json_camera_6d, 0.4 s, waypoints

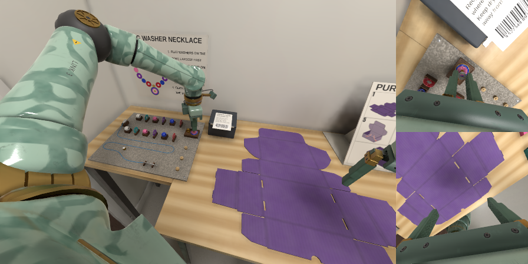R 366 126 275, 0 74 67, 79 41 -46, 110. L -18 -25 629, -1 74 67, 21 66 -72, 18. Base. Head 38 42. Camera 453, 0 -74 -67
{"right": {"position": [0.366, 0.126, 0.275], "rotation": [0.617, -0.526, 0.585, 0.787, 0.413, -0.458], "gripper": 0.110}, "left": {"position": [-0.018, -0.025, 0.629], "rotation": [0.977, -0.138, 0.160, 0.211, 0.657, -0.723], "gripper": 0.018}, "base": [0.000, 0.000, 0.000], "head": [0.665, 0.734]}

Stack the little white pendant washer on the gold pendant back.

{"right": {"position": [0.366, 0.126, 0.275], "rotation": [0.617, -0.527, 0.585, 0.787, 0.413, -0.458], "gripper": 0.110}, "left": {"position": [-0.018, -0.015, 0.637], "rotation": [0.979, -0.138, 0.148, 0.202, 0.657, -0.726], "gripper": 0.013}, "base": [0.000, 0.000, 0.000], "head": [0.664, 0.734]}
